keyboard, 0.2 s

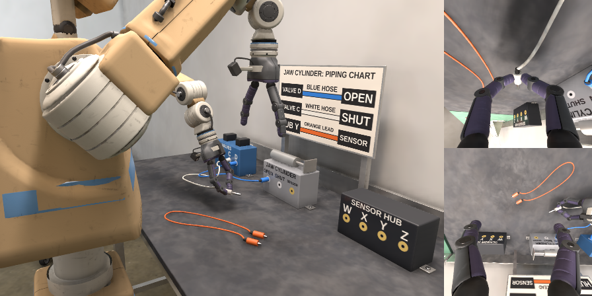R 90 136 740, 0 100 0, -48 0 88, 126, tips 0 -74 146, 0 74 147. L 16 364 923, 36 90 -24, 55 0 83, 10, tips 0 13 146, 0 -14 146. Base. Camera 426, 0 25 97, 100 -1 0

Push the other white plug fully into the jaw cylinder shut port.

L> d12 w2 q7 x10
